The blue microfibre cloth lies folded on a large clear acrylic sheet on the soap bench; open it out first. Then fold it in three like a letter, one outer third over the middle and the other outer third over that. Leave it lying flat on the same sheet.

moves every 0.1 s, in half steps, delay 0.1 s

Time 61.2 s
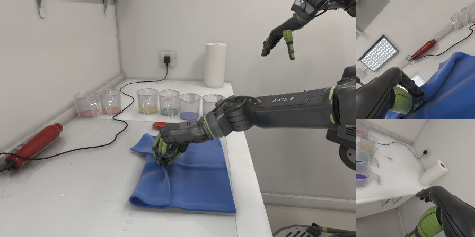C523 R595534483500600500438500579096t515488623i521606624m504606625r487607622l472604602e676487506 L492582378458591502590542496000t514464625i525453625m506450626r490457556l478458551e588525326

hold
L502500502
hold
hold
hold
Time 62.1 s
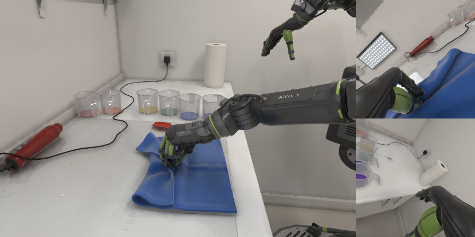C523 R595534483500600500438500579096t515488623i521606624m504606625r487607622l472604602e676487506 L495582378464593502593536496000t514463625i525450626m506448626r490458557l478459552e589522327

L504494502500500482500t500519500i500476499m500483499r500501504
L504492502500500482500t500514500i499484499m500486499l500500504
L504492502498500484500r500500502l500500502
L504492502498500484500t500501500m500496500r500500502
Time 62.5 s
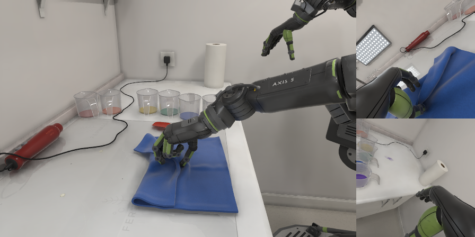C523 R595534483500600500438500579096t515488623i521606624m504606625r487607622l472604602e676487506 L496581378478598501597522496039t515480624i524426625m506427625r490459563l479461558e587511333

L504494502498498484500l500500501e492480517
L504490502498498484500r500500502e493492509
L502472502501498486500e498496502
L498450502501494488500e499490506
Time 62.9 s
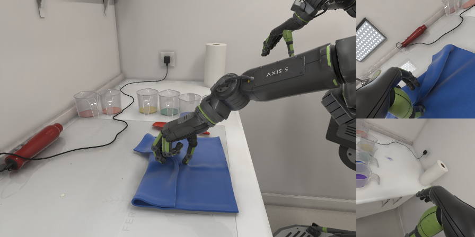C523 R595534483500600500438500579096t515488623i521606624m504606625r487607622l472604602e676487506 L497580378488599500599512496040t515481624i524426625m506426625r490459565l478461559e586508336

L487440511501482488500r500501501
L472444525501472490500
L461464536501466492500
L456482539500464496500
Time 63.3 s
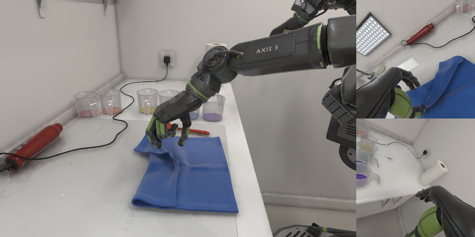C523 R595534483500600500438500579096t515488623i521606624m504606625r487607622l472604602e676487506 L493568381496600501599504512040t515481624i524426625m506426625r490460566l478461559e582505340

L454494539500462498500e435488559
L452498541500462500500e436492565
L454504541500462502500e434500567
L454512541500462502500e436506567
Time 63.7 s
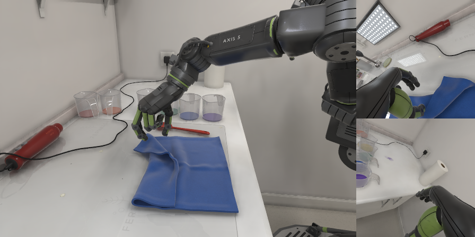C523 R595534483500600500438500579096t515488623i521606624m504606625r487607622l472604602e676487506 L482568391498600500591501542040t515481624i524426625m506426625r490460566l478461559e565503355

L456528540500464502500e437512571
L460542538500468502500e441520570
L471542529500476502500e455520555
L482530518500486502500
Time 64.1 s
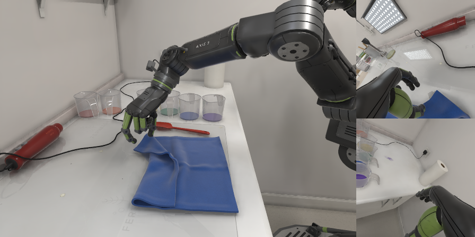C523 R595534483500600500438501579096t515488623i521606624m504606625r487607622l472604602e676487506 L473576399498600500578501562040t515480624i524426625m506426625r490460566l478461559e553506370

L493512509500494502500
hold
hold
L504496500500500500500
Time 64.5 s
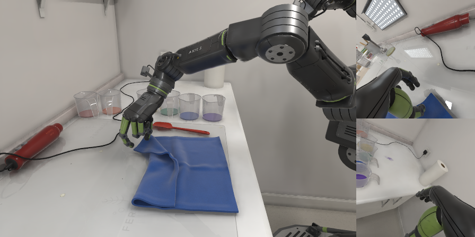C523 R595534483500600500438501579096t515488623i521606624m504606625r487607622l472604602e676487506 L471578400498600500577502564040t515481624i524426625m506426625r490460566l478461559e551507372

hold
L502498500500502500500
L500500502502514500500
L499502506502526500500
L499504508502532500500
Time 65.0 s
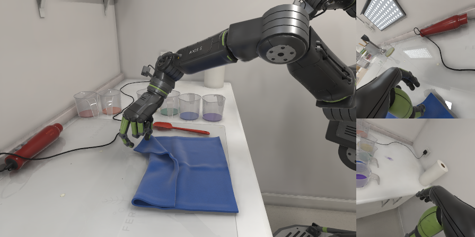C523 R595534483500600500438501579096t515488623i521606624m504606625r487607622l472604602e676487506 L471579400498600501581501559040t515481624i524426625m506426625r490460566l478461559e552508369

L499504510502536498500
L499504510502536498500
L497504510502536500500
L497504510502534500500
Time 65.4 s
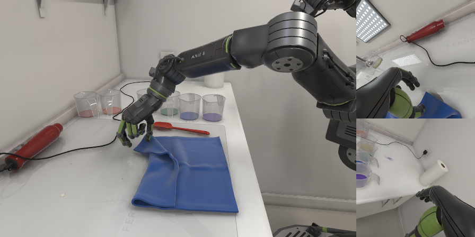C523 R595534483500600500438501579096t515488623i521606624m504606625r487607622l472604602e676487506 L470580402499600502593500536040t515481624i524426625m506426625r490460566l478461559e552512363

L499504508500528500500
L500500504500516500500
L502496502500506500500
hold
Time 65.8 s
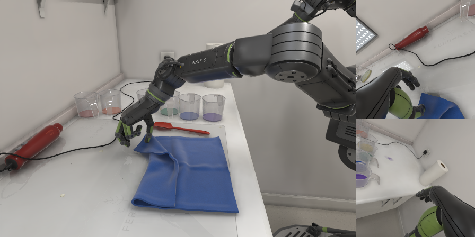C523 R595534483500600500438501579096t515488623i521606624m504606625r487607622l472604602e676487506 L470581404500600503598500520040t515480624i524426625m506426625r490460566l478461559e553514360

L502498502
hold
L502502500
L504508500
L504510502e498500502
